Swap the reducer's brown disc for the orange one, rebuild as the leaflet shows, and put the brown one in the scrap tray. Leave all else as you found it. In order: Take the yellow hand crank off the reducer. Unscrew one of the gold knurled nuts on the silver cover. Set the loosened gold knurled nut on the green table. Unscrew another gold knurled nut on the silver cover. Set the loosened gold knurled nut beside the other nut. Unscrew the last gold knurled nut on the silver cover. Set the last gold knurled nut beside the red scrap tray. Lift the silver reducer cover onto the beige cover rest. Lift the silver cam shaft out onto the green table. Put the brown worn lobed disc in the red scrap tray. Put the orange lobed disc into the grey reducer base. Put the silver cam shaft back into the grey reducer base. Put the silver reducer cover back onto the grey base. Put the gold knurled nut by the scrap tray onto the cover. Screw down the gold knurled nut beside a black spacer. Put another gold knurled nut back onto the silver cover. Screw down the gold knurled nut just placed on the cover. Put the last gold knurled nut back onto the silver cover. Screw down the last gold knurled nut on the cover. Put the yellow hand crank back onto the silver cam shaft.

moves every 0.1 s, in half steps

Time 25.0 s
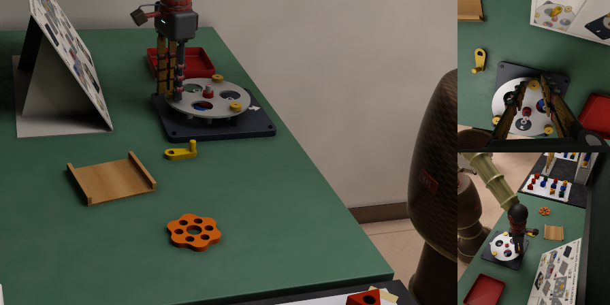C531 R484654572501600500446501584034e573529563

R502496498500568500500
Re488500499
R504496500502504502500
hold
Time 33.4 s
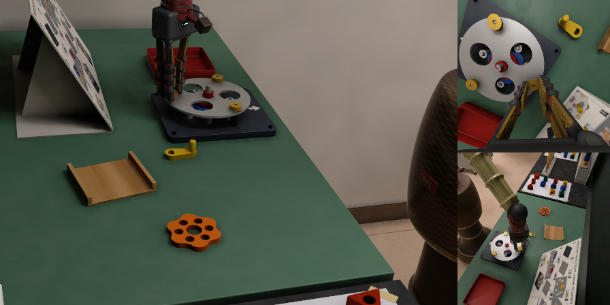C531 R484654572500600500442500418023e573528563

R502494496500386498500
R504494496500386500500
R504494496500386500500
R504494498500386500500
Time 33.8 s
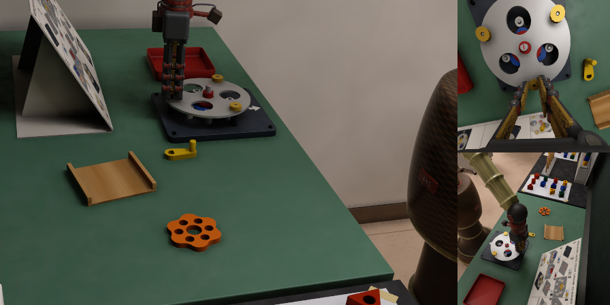C531 R483654572499600500521500402023e573528563

R504494498500386498500
R504494498500386500500
R504496498500386500500
R504496498500386500500
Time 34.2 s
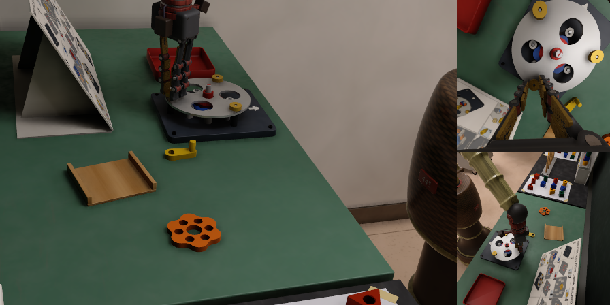C531 R483654572499600500580500440023e573528563

R504496498500386500500
R504496498500386500500
R504496498502386500500
R504496498502386500500
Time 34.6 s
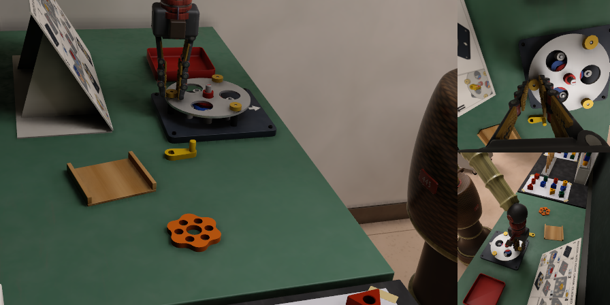C531 R483654572500600500596500528023e573528563

R504496498500386500515
R504496500500386500511
R504496500500394500500
R504494500500432500500
